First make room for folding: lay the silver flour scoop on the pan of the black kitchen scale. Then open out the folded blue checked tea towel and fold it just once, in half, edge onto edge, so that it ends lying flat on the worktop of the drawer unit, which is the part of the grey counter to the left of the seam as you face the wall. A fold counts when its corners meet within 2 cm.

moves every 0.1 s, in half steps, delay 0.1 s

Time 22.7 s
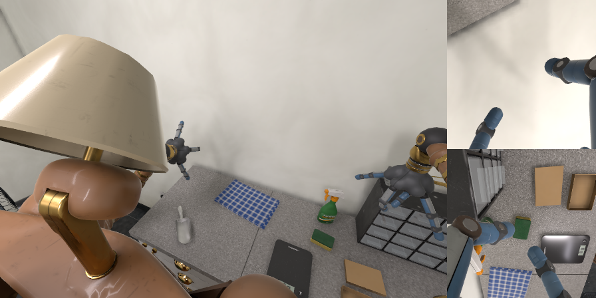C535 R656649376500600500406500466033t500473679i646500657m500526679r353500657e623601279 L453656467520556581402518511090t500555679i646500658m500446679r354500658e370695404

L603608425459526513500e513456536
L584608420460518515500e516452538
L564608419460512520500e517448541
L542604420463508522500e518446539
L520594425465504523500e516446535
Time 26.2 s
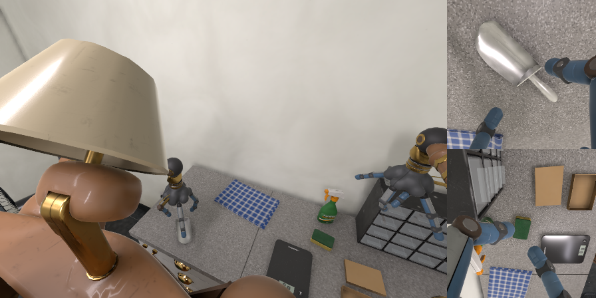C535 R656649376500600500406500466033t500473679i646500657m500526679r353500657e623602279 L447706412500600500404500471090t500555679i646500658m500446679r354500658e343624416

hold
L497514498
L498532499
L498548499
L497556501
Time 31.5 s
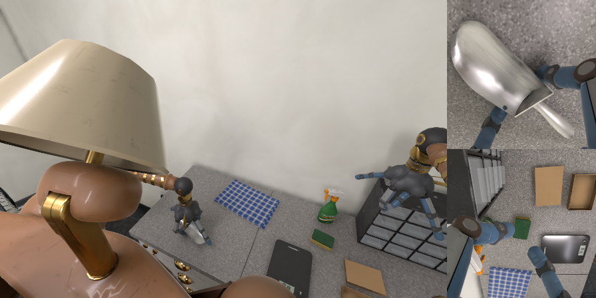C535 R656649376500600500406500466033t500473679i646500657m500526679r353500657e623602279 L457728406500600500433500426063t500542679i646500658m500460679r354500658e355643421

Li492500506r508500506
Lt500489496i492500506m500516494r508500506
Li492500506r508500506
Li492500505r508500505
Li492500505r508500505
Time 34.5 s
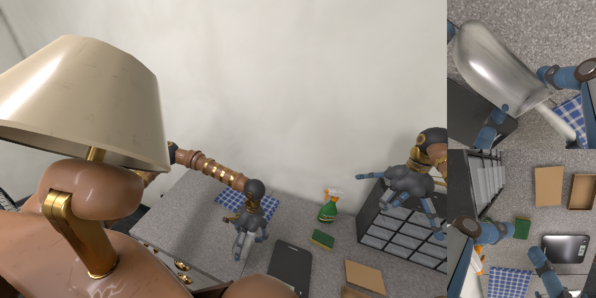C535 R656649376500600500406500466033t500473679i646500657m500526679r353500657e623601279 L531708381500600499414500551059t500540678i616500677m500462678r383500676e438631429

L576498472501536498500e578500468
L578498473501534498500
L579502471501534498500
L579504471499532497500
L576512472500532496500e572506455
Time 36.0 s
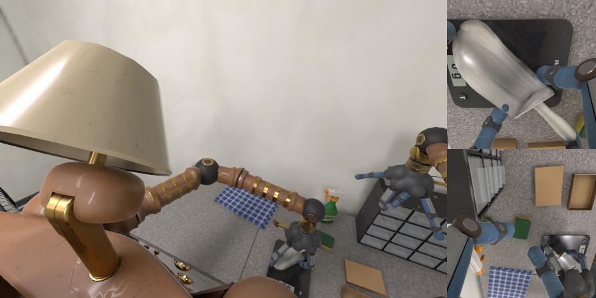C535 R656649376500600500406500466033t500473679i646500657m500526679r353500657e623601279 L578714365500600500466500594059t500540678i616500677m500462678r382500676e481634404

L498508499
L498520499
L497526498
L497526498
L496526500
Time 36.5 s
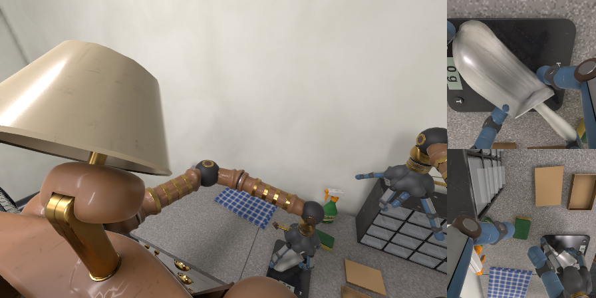C535 R656649376500600500406500466033t500473679i646500657m500526679r353500657e623601279 L579719365500600500465500594059t500540678i616500677m500462678r382500676e482637403

L496522500
L497512498
Lt500489496m500515494
hold
hold
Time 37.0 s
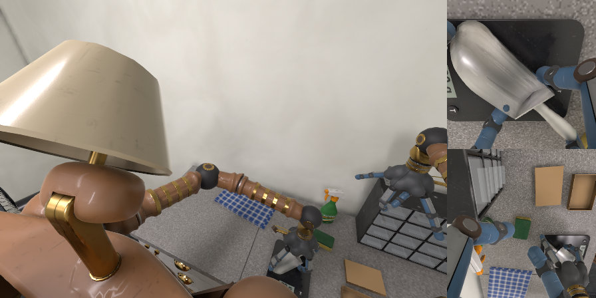C535 R656649376500600500406500466033t500473679i646500657m500526679r353500657e623601279 L578724365500600500465500594058t500540678i616500677m499463678r383500676e482640403

L497498501
Lt500492497m501511496
Lt500497499m500504499r501500500
L497498498t500501500m500499500r499500500
Lt500501500m500499500r499500500
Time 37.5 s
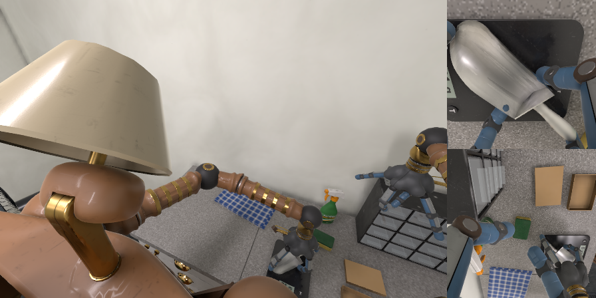C535 R656649376500600500406500466033t500473679i646500657m500526679r353500657e623601279 L578724365500600500465500594058t500540678i616500677m500462678r383500676e482640403

Lt500502500m500498500
Lt500502500m500498500r501500500
Lt500506500i507500497m500493500r494500497
Lt500513500i517500491m500486500r485500492
Lt500510500i517500490m500489500r483500490
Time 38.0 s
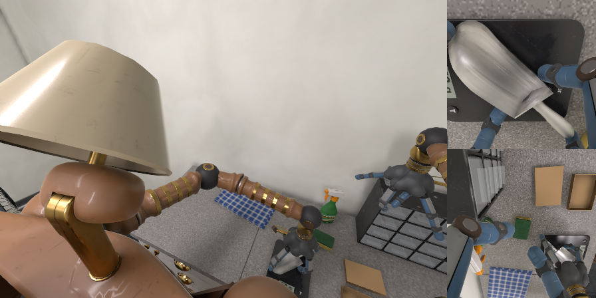C535 R656649376500600500406500466033t500473679i646500657m500526679r353500657e623601279 L578724365500600500465500594067t500544678i617500676m499458678r381500675e482640403

Lt500505500i516500489r484500490
Lt500500501i515500489r487500491
Lr491500493
Li507500494r495500496
hold
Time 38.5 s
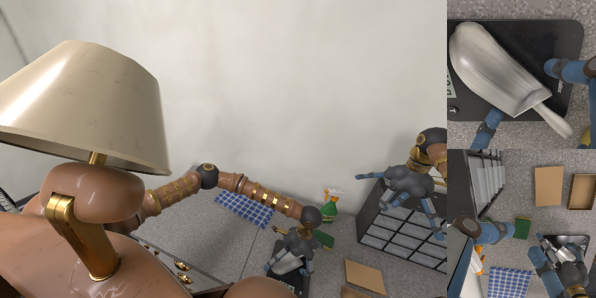C535 R656649376500600500406500466033t500473679i646500657m500526679r353500657e623601279 L578724365500600500465500594087t500554679i643500660m499447678r357500660e482640403

Lr498500498
hold
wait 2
L496498500
hold
hold
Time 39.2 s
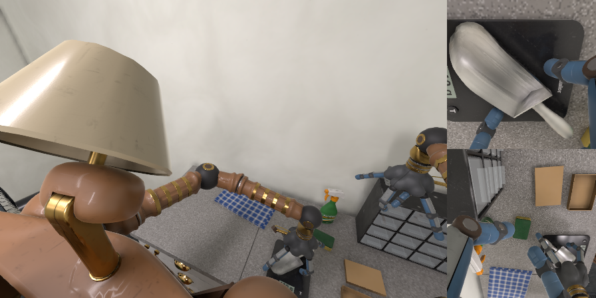C535 R656649376500600500406500466033t500473679i646500657m500526679r353500657e623601279 L578724365500600500465500594087t500553679i645500658m499447678r354500658e481640403

hold
L497476501t500494500m501505501e504484498
L497456501t500488500m501510501e503474499
L495440504t500487500m500512500e502474501
L491438511499504502500t500487500m500513500e494472506
R491502499500496500500 L483452527499514502500t500487500m500513500
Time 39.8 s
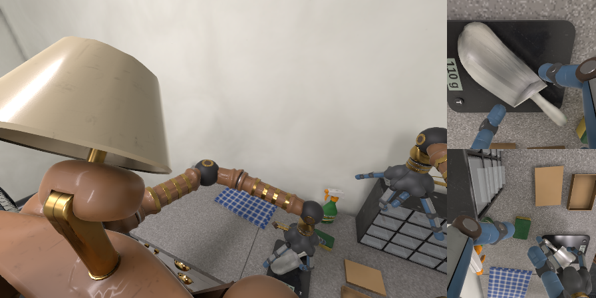C535 R656649376500600500406500466033t500473679i646500657m500526679r353500657e623601279 L578716366500600501465500594068t500542679i645500658m500455679r354500658e481635404

R487508499500492500500 L475472545500524500500t500488500m500513500
R487512499500492500500 L470484557500532500500t500494500m500506500
R484512499500490500500 L467490557500534500500t500497499m500507499
R482512498500490500500 L467492557500534500500t500496498i499500501m500506497r501500501e468496525
R483512497500490500500 L467494557500534500500t500499500i501500500m500503500r500501500e469496523
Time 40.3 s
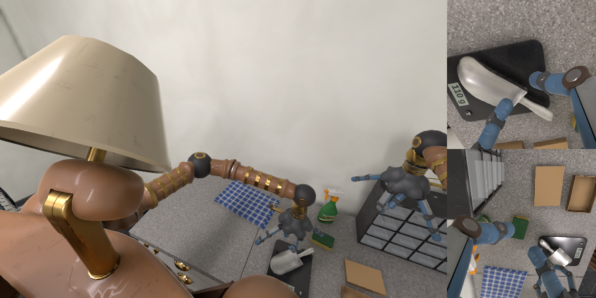C535 R654652376500600500409500459033t500473679i646500657m500526679r353500657e623602278 L572708378500600500488500599038t500528679i646500657m500470679r354500658e473632411

R483514497500488500500 L467494557500536500500t500498500i500500501m500503499r501500501e470498522
R482514498501488498500 L469494558500536500500t500495498i494500505m500507497r505500504e469498521
R480516497500488500500 L468494560500534500500t500501500i499500500m500500501r500500499e472500518
R479516496500486500500 L467494562502534501500i503500497r498500498e471502517
R475520499500484500500 L466496563502534501500i507500494m500496502e465500519
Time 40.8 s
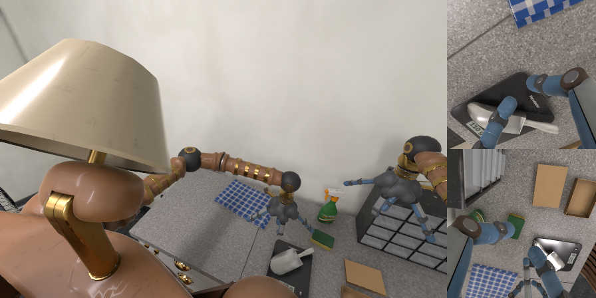C535 R650657376500600500414500450033t500473679i646500657m500526679r353500657e624605276 L564707394500600500523500597027t500523677i639500663m500477677r358500660e462630419

R471524498500482500500 L463502564500532500500t500501501e465502519
R465524500500480500500 L466510563500528500500
R460526501502480501500 L469520558500524500500
R457530502502480501500 L473538547500520500500
R460524501500480500500 L477548538501514498500
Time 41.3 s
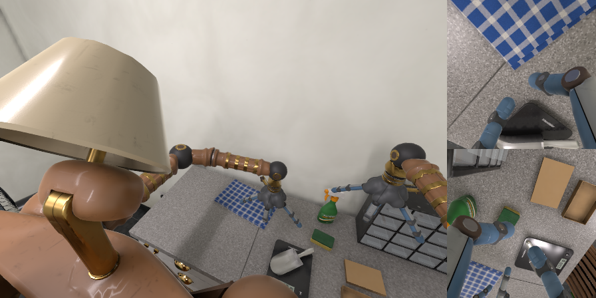C535 R642664376500600500424500435033t500473679i646500657m500526679r353500657e625610273 L555710412500600499550501587034t500527679i646500658m500473679r354500657e451631424

R465518500500484500500 L483544525503508499500
R472512499499488502500 L487530518502506501500e498514499
R485506498 L493514507e504504498
hold
hold
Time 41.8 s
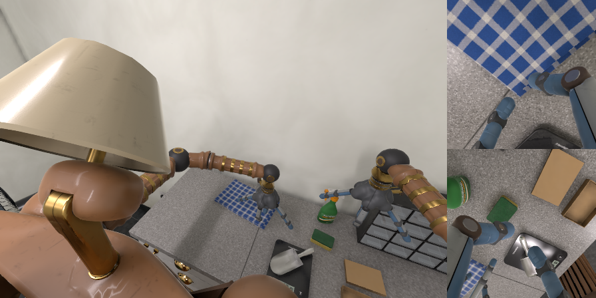C535 R634669376500600500433500426033t500473679i646500657m500526679r353500657e625613273 L552719419500600500558501582034t500527679i646500657m500473679r354500657e448636425

hold
hold
hold
R494496499
hold
R496496500
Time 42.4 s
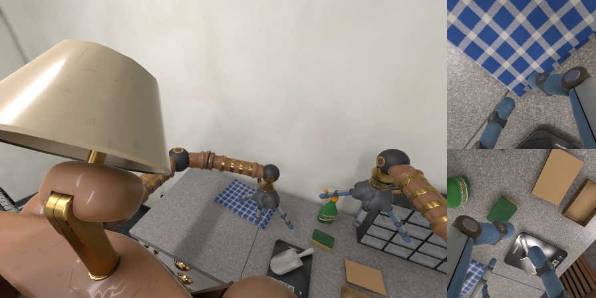C535 R634669376500600500433500426033t500473679i646500657m500526679r353500657e625613273 L552719419500600500557500582034t500527679i646500657m500473679r354500657e448636425

hold
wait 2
L498510499
L499522497
L500534496
L500536496
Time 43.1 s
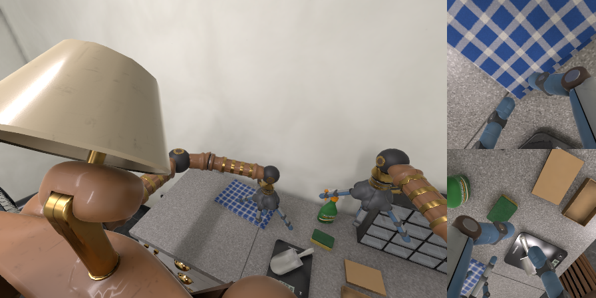C535 R634669376500600500433500426033t500473679i646500657m500526679r353500657e625613273 L552722419499600500557501582034t500527679i646500657m500473679r354500657e448638425

L499532497
L497524501
L496516500
L496510500e509502496
R497498498 L496510500
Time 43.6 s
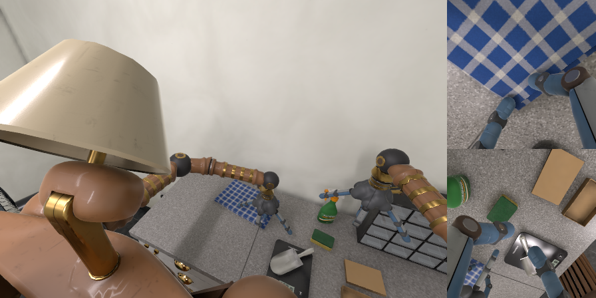C535 R634669376500600500433500426033t500473679i646500657m500526679r353500657e625613273 L553729418500600500557500582033t500526679i646500657m500474678r354500657e449642424

hold
hold
Lt500502501m500498502
L497508498
L497500498
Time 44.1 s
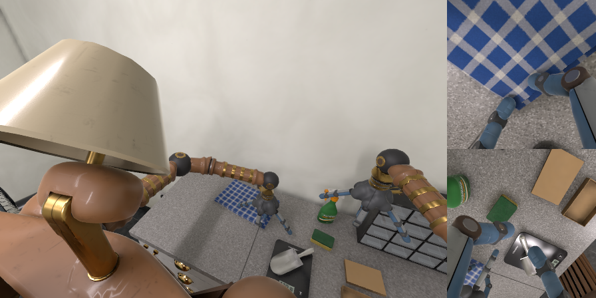C535 R634669376500600500433500426033t500473679i646500657m500526679r353500657e625613273 L553730419500600500557500582032t500526678i646500657m500474678r354500657e449642424

L496492500m500497502
L496492500t500502501
L497494498m500497501
Lt500500499
L497500498m500499500
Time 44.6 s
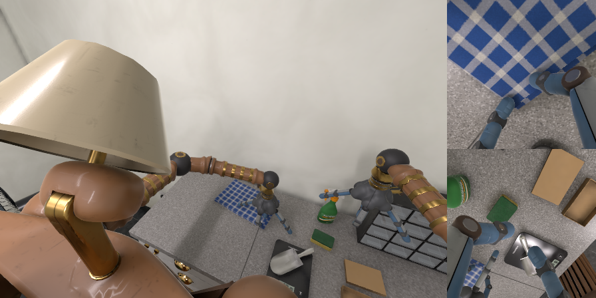C535 R634669376500600500433500426033t500473679i646500657m500526679r353500657e625613273 L552729418500600500557500582036t500528679i646500657m500472680r354500657e449641424

Lt500499500m500501499
hold
Lm500501499
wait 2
L499500502t500495499m500504500
L501500503t500490495i498500502m500512494r503500503
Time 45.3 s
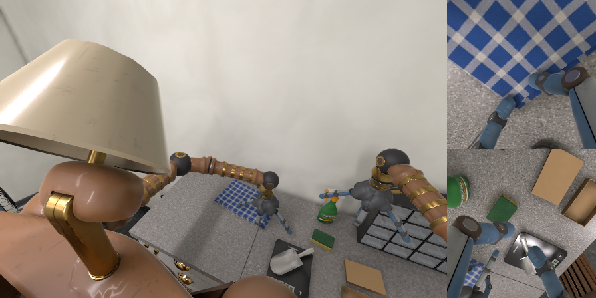C535 R634669376500600500433500426033t500473679i646500657m500526679r353500657e625613273 L552729418499600500557500582034t500527679i646500657m500473679r354500657e449641424

L501498503t500482490i495500505m500525486r507500506
L499498502t500480488i491500508m500529481r507500506
Lt500488493i491500507m500518489r508500506
Lt500513509i505500496m500483512r495500495
L498498499t500510506i506500495m500488508r495500496
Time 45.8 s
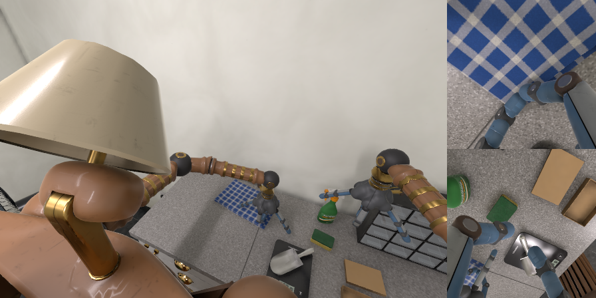C535 R634669376500600500433500426033t500473679i646500657m500526679r353500657e625613273 L553729419499600500557500582000t500509670i638500664m500495667r361500663e450641424

Lt500511506i507500493m500485509r493500494
Lt500503501
Li504500496m500495503
Li503500497
Lt500502500i503500497m500496501
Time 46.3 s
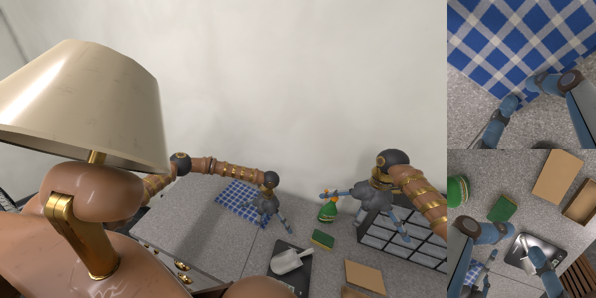C535 R634669376500600500433500426033t500473679i646500657m500526679r353500657e625613273 L553729419499600500557500582022t500521678i641500662m500479678r355500658e450641424

L497496498t500506501m500493501
L495494497i503500497m500492501
L494496494i503500497m500493501
L493498493i503500497m500499500
Li503500497
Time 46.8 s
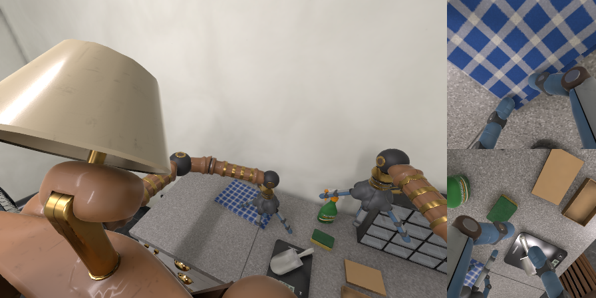C535 R634669376500600500433500426033t500473679i646500657m500526679r353500657e625613273 L553728419500600500557500582035t500526679i639500664m500472679r354500657e449641424

Li504500496
L498500499
L498502499i506500495m500501500
hold
L496500500
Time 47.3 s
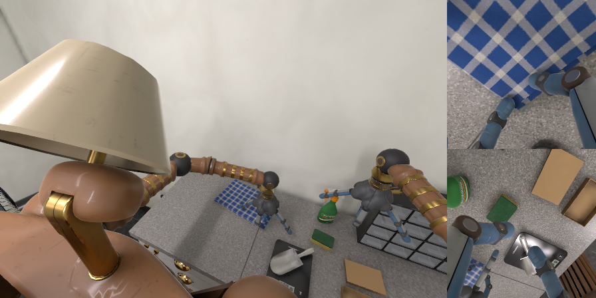C535 R634669376500600500433500426033t500473679i646500657m500526679r353500657e625613273 L552729418499600500557500582034t500527679i638500665m500473679r354500657e449642424

Li505500496
Li505500496
Li505500496
Li504500496
L498500499t500495500m500505500
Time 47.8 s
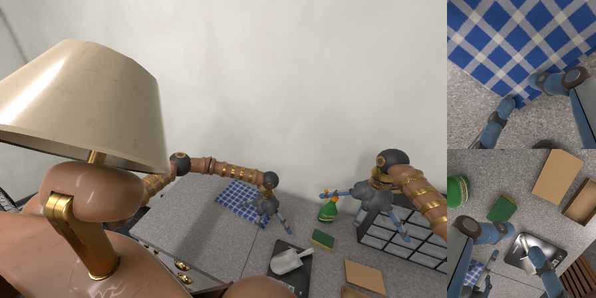C535 R634669376500600500433500426033t500473679i646500657m500526679r353500657e625613273 L552729418500600500557500582034t500527679i643500660m500473679r354500657e449642424

L499500502
L501498503t500495500m500505500
L502500504t500495500m500505500
L502500504t500495500m500506500
L500498504t500495500m500506500
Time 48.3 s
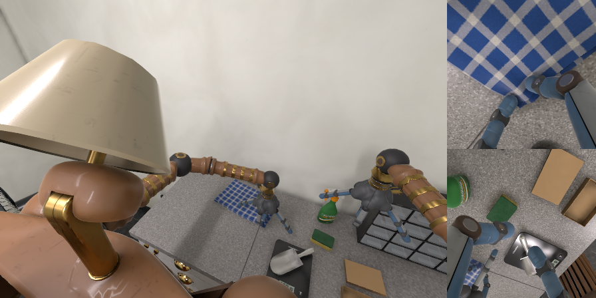C535 R634669376500600500433500426033t500473679i646500657m500526679r353500657e625613273 L553729419499600500557501582022t500520679i645500658m500479680r354500657e450642424

L500500504t500494500m500507499
L501500506t500494500m500507499
L502500504t500494499m500507499
L502500504t500494499m500507499
Lt500494500m500508499
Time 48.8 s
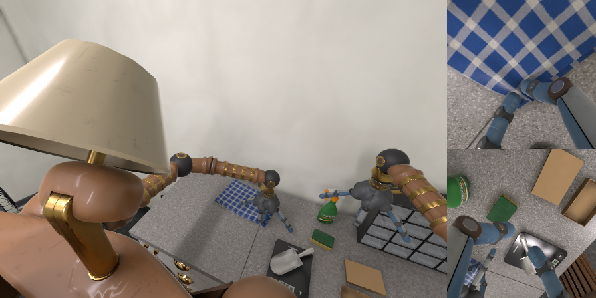C535 R634669376500600500433500426033t500473679i646500657m500526679r353500657e625613273 L554729421499600500557501582007t500512679i646500658m500485680r354500657e451642423

Lt500494499m500502498
Lt500494497m500510495
L498502499t500483490i495500504m500526485r504500503
Lt500475483i492500506m500538474r506500505
Lt500472480i492500506m500541469r508500506
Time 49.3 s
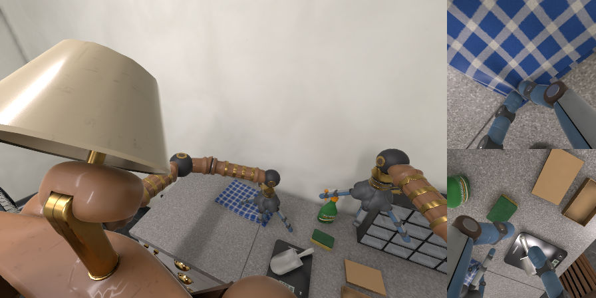C535 R634669376500600500433500426033t500473679i646500657m500526679r353500657e625613273 L554729421499600500557500582000t500509680i643500660m499489680r357500659e451642423

Lt500473481i494500505m501539470r507500505
L497502498t500482486i499500501m501529478r502500502
Lt500502496i505500497m501506492r495500497
L495502497t500514499i509500493m501487499r492500494
L494502494t500518501i507500494m501482501r493500495
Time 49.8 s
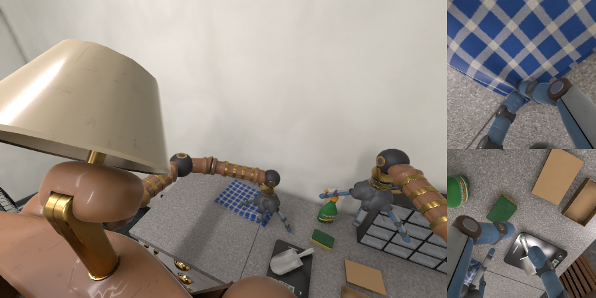C535 R634669376500600500433500426033t500473679i646500657m500526679r353500657e625613273 L554729421499600500557500582002t500511677i641500662m500490677r359500662e451642423

L494498494t500516502m500481503
L495498492i504500497m500490502
L493498493t500505500m500495501
L493500493t500501500i503500497m500499500
L494500494t500495499i499500501m500505498r502500502
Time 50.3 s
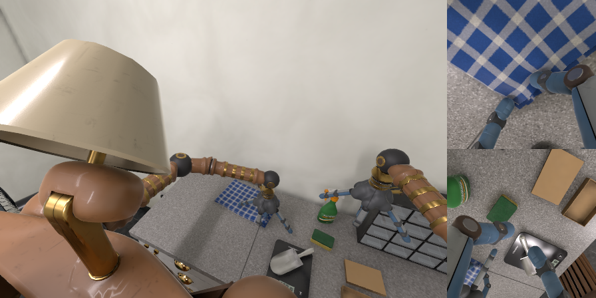C535 R634669376500600500433500426033t500473679i646500657m500526679r353500657e625613273 L553729420500600500557500582038t500529678i646500658m500471679r354500657e450642424

L494498494t500490497i493500506m500512495r506500505
L493498493t500487494m500518491r507500506e501498498
L494498494i492500506m500514493r508500506e501498498
L495498497t500497499i492500506m500504498r508500506e504502498
Lt500503502i492500506m500496503r508500506e507502497
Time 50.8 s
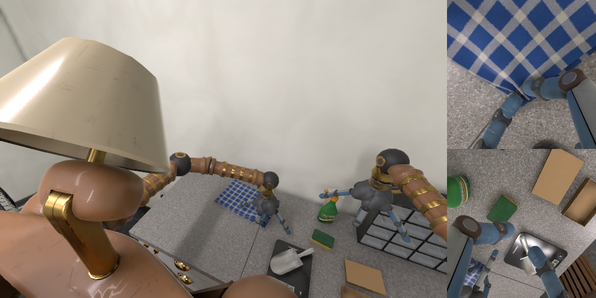C535 R634669376500600500433500426033t500473679i646500657m500526679r353500657e625612273 L552729418500600500557500582009t500516673i638500664m500488671r362500664e449642424

Lt500504503i492500505m500493505r508500505
Lt500504503i492500505m500493504r508500505
Lt500503502m500495503r505500503
Li499500500r501500500
Lt500502501i505500497m500497501r496500497
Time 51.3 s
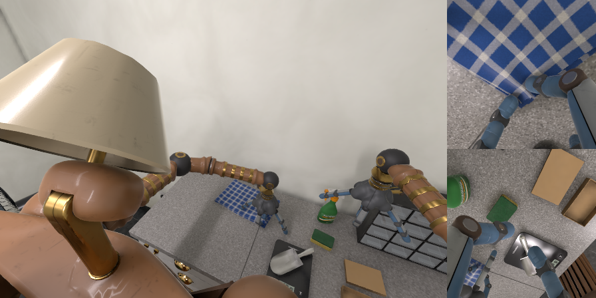C535 R634669376500600500433500426033t500473679i646500657m500526679r353500657e625612273 L552729419499600500557500582022t500521677i627500672m500480676r373500671e449641424

Li508500495m500498501r492500495
Li509500494m500498501r491500495
Lt500505502i505500496m500507500r495500496
Li505500495m500507500r495500496
Lt500504501i505500495r495500496
